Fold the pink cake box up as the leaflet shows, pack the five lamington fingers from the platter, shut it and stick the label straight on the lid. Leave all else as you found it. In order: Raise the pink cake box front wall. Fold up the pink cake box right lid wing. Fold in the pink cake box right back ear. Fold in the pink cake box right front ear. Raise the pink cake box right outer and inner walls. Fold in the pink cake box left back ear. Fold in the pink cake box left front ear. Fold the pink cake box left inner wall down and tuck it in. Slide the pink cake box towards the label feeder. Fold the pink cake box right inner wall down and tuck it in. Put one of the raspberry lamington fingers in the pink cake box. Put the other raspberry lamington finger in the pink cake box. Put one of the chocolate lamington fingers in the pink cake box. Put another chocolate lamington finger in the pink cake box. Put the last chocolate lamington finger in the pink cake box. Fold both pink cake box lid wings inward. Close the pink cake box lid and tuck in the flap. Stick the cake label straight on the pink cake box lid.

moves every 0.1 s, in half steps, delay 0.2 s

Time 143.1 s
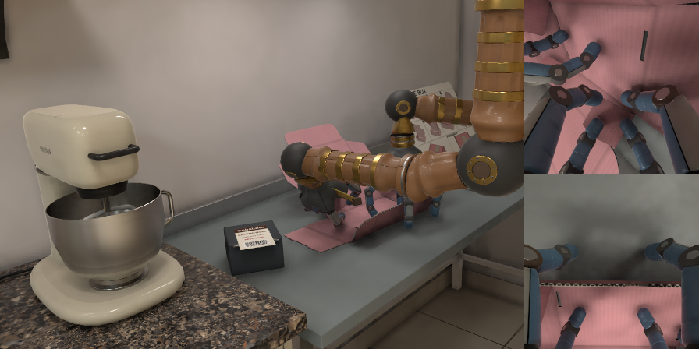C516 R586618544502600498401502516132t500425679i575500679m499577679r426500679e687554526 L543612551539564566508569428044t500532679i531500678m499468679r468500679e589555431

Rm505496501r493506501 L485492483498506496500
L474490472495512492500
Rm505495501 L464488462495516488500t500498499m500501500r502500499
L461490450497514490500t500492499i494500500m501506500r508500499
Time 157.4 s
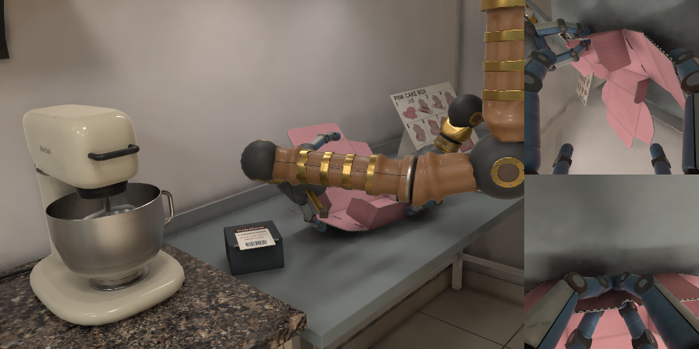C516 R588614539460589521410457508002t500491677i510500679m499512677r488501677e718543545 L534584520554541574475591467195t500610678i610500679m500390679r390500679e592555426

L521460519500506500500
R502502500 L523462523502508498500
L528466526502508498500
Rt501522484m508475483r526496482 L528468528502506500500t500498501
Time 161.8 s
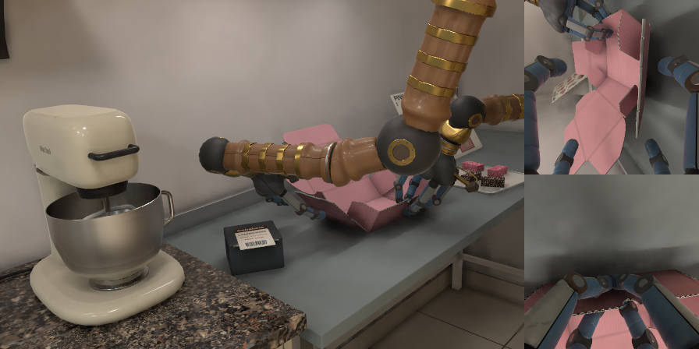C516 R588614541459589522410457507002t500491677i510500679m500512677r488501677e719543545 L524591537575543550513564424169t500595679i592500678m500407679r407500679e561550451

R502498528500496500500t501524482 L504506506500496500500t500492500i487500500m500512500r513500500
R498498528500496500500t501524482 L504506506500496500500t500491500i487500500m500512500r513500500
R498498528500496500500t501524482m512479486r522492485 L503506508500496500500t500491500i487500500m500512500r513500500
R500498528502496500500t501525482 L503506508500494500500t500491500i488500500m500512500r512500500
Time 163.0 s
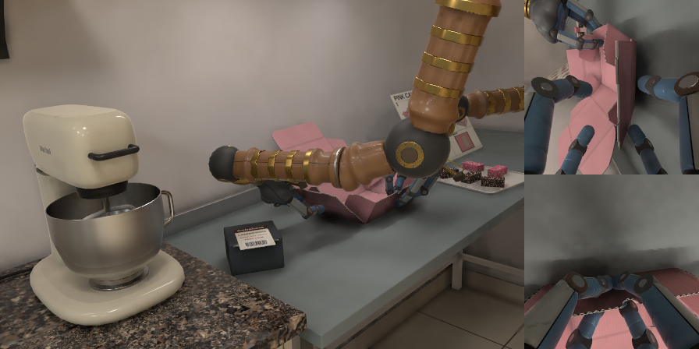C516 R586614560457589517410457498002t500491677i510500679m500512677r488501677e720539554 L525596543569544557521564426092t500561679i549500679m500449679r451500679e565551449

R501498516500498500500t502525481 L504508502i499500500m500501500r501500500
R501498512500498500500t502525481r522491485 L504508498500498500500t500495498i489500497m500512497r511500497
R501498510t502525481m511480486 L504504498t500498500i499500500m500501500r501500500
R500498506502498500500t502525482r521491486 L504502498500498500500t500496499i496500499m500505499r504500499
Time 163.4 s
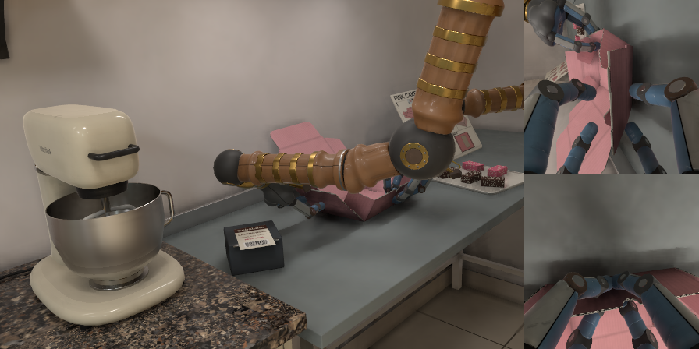C516 R586614565457589516410457495002t500491677i510500679m500512677r488501677e720538555 L526598544568543559523564427071t500547679i543500679m500456679r457500679e566551448

R500500502t502525481 Lt500488497i488500495m500513495r512500495
R500502500t502525481 Lt500499501i503500501m500497501r497500501
R500504498t502525481m511480487 L504494500t500501501r494500502
R502506498t502525481r521490486 L508488503
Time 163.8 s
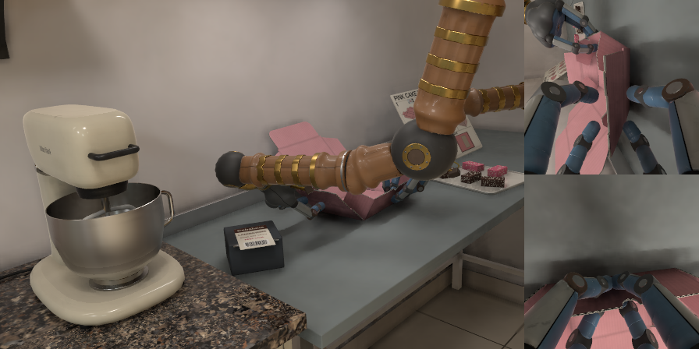C516 R586614567456589516410457494002t500491677i510500679m500512677r488501677e720538556 L527599544567544560524564427058t500541677i537500677m500463677r464500677e567552448

R502506498t502525481 L513480509502500498500
Rt502525481 L517474513504500498500
Rt502525481i471499479 L519472517504500498500
Rt502525481 L521470519
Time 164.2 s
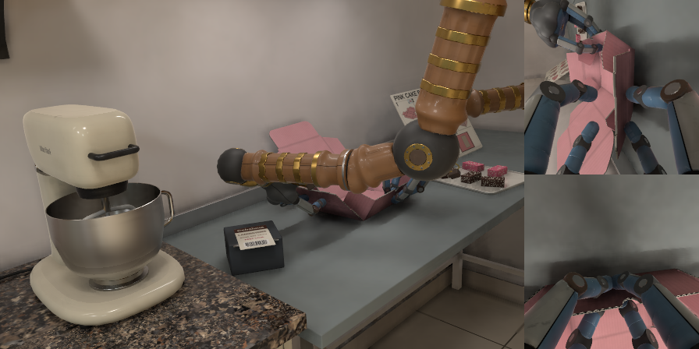C516 R586615567456588516410456494002t500491677i510500679m500512677r488501677e720538556 L528597545568543560524564427064t500542678i541500678m500458679r458500679e568552448

Rt502525481 L523470521502500498500
Rt502525481 L527472520
Rt502525481 L529474520
Rt502525481r521489486 L532476524
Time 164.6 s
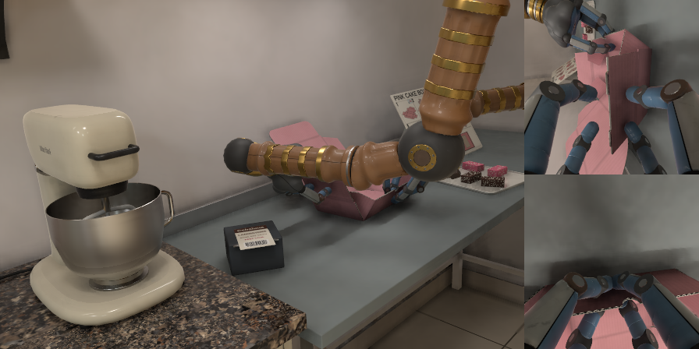C516 R586615567456588516410456494002t500491677i510500679m500512677r488501677e721538556 L533591549568541561525565428064t500542678i542500679m500458679r458500679e570552447

Rt502525481 L532482526
Rt502525481 L532486526
Rt502525481 L532488524r501499500
Rt502525481m511481487 L529492522
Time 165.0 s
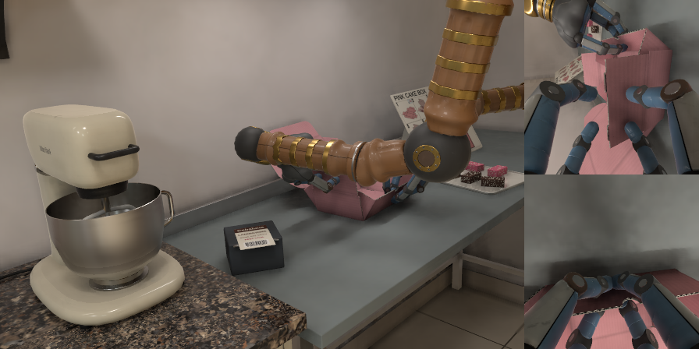C516 R586615567456588516410456494002t500491677i510500679m500512677r488501677e720538556 L539586555568541561525565428064t500542678i542500679m500458679r457500679e572553447

Rt502525481 L523494519
Rt502525481 L519496515
Rt502525481 L513498509
Rt502525481
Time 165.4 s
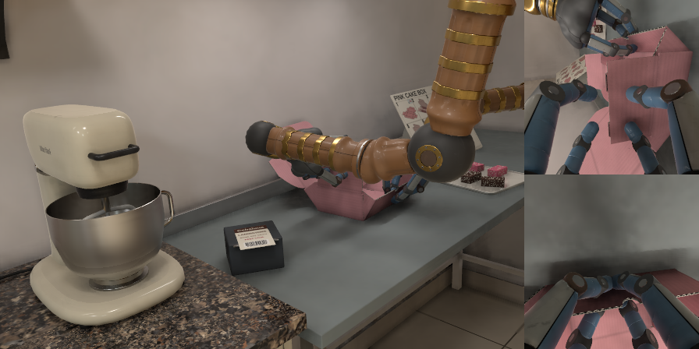C516 R586615567456588516410456494002t500491677i510500679m500512676r488501677e720538556 L545584560568541561525565428064t500542678i542500679m500458679r457500679e574553447

Rt502525481r521488486
Rt502525481
Rt503525481m511481488
Rt503525481
R500504500t503525481 L500498500
R498498502t503525481 L494500502
R494496506t503525481 L488500507
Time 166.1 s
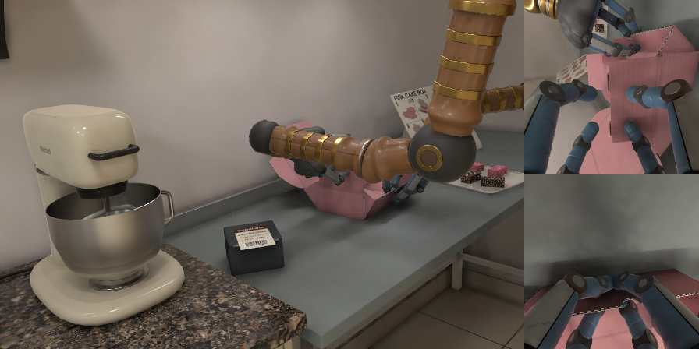C516 R586615567456588516410456494002t500491677i510500679m500512677r488501677e720538556 L547584562568541561525565428064t500542678i542500679m500458679r458500679e574553447

R491496509t503525481 L484498507502500498500
R489496511500502500500t503525481 L481498509
R487496513t503525481 L477498510
R485498513500502500500t503525481r521488486e481514485 L475498512
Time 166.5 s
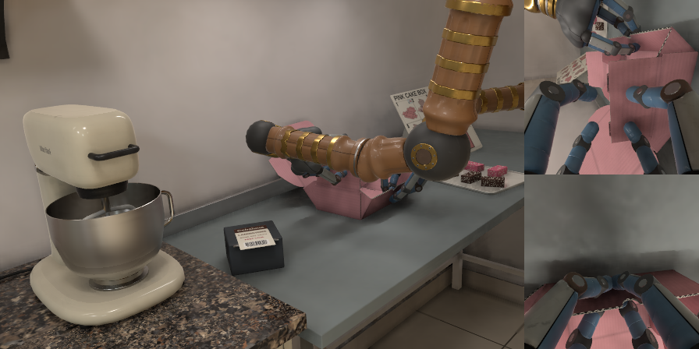C516 R585614568456589516410457494002t500491677i510500679m500513677r488501677e719539556 L544584563568540561525565429064t500542678i542500679m500458679r458499679e572553449

R483500515t503525481e478518475 L477498514502502498500r499500500
R481498519t503525481 L477500514
R481498519502502500500t503525481 L475500512
R479498519t503525481e473516484 L477500512
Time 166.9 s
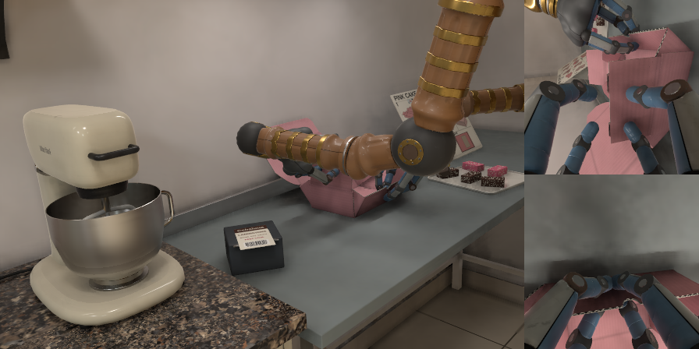C516 R582614572457589516410457496002t500491677i510500679m500513677r488501677e716541553 L539584566569539561526566429064t500542678i542500679m500458679r458500679e567551453

R479498519500502500500t503525481 L479498511
R481498517t503525481r521487486e472518474 L481498509502500500500
R485498511t503525481e474518470 L484498507r500501500
R488498507t503525481 L490500503
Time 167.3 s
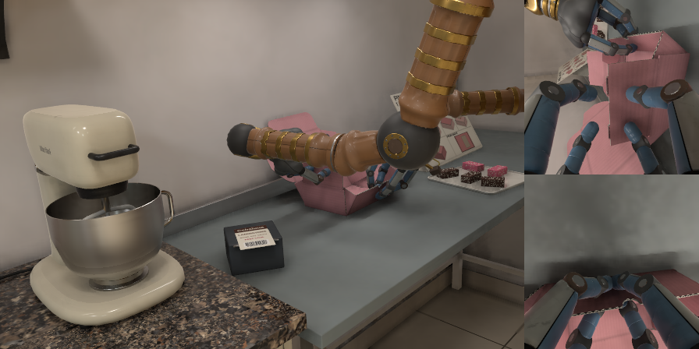C516 R577614577457589517410457497002t500491677i510500679m500513677r488501677e710544550 L534584569570538561526566429064t500542678i542500679m500458679r458499679e562549457

Rt503525481e487508485
Rt503525481
Rt503525481
Rt503525481
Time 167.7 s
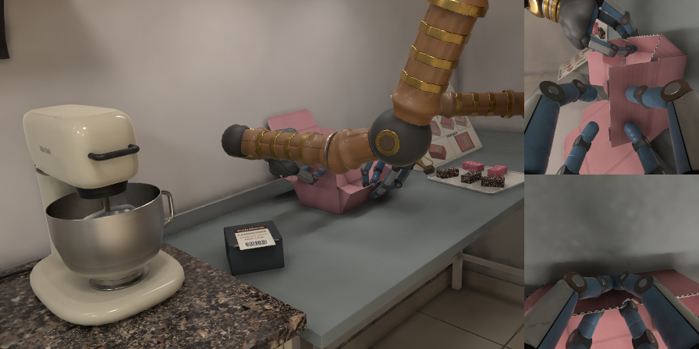C516 R574614579457589517410457497002t500491677i510500679m500513677r488501677e707547545 L531584571570537561526566430064t500542678i542500679m500458679r458500679e560548459

Rt503525481 L500498500500500498500
R498500502t503525481 L500498498500498498500
R496500504502498500500t503525481 L498498498
R493498508t503525481 L494500504
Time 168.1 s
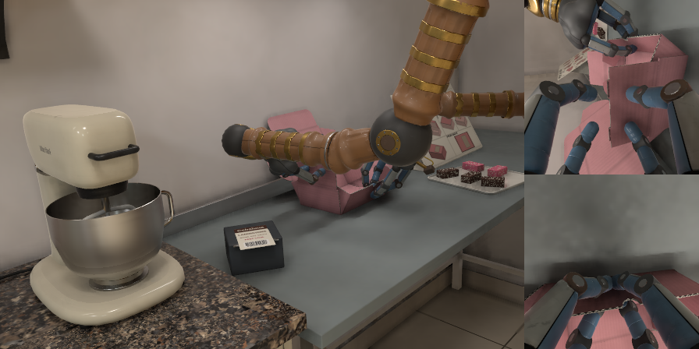C516 R574614579457589517410457497002t500491677i510500679m500513677r488501677e707547545 L531584571570537561526566430064t500542678i542500679m500458679r458500679e560548459

R489498513t503525481 L489498511502500500500r500499500
R485498515t503525481 L485498515502500498500
R483498517t503525481 L483500517502500498500
R483496521t503525481e466514474 L481498521502500498500
